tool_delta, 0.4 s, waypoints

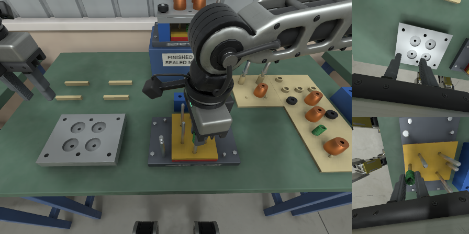R 48 302 186, 0 100 0, -19 0 98, 20. L -299 245 255, 0 100 0, 100 0 0, 39. Base. Head 0 52. Camera 418, 0 79 62, 100 0 0

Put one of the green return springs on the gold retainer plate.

R499500504500500500480 L500500500500500500499 B500500500 E500500
